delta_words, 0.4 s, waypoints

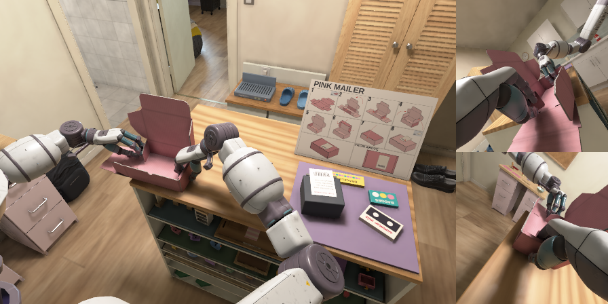R -155 735 653, -3 100 1, -92 -3 38, 4, tips 21 60 150, 30 83 153, 6 85 153. L -383 720 776, 69 72 -1, -72 69 3, 10, tips 22 -43 153, 30 -73 154, 6 -72 155. Base. Camera 1649, -2 68 73, 100 3 0

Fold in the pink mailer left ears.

R down 10 tipaway 0 close 2t503517492i500487497m500496499 L right 45 near 5 ccw 2 open 1t500500500i499499500m500498500 B500500500
